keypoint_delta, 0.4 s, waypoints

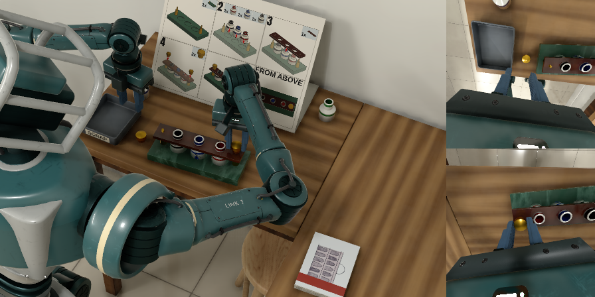R 56 1320 1158, 0 100 -1, -98 1 21, 26. L -198 1281 1253, -1 100 0, 85 0 -52, 37. Base. Camera 1412, 1 76 65, 100 -2 0

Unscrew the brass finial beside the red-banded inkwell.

R500497500495501501504501499 L499500500502499500502501500 B500499500
